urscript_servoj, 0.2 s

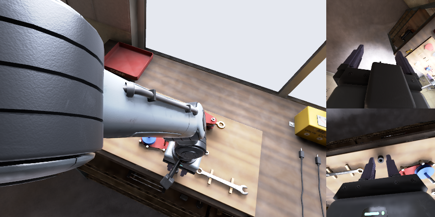R joints 22 120 -86 94 -28 24 105, 90 -737 45, -1 0 -100, 42 91 0, 33. L joints 129 -3 -115 66 -84 46 153, 527 -7 349, 0 0 -100, 0 -100 0, 94. Torso joints 546. Camera -86 -631 632, 57 -10 -82, -5 -99 9
servoj([0.3866, 2.0921, -1.5039, 1.6438, -0.4955, 0.4154, 1.8291]) # right
rq_move(165) # right
servoj([2.2534, -0.0588, -2.0100, 1.1522, -1.4599, 0.8082, 2.6705]) # left
rq_move(0) # left
set_torso([0.546])

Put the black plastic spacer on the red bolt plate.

servoj([0.3960, 2.0740, -1.5249, 1.6331, -0.4756, 0.4085, 1.8302]) # right
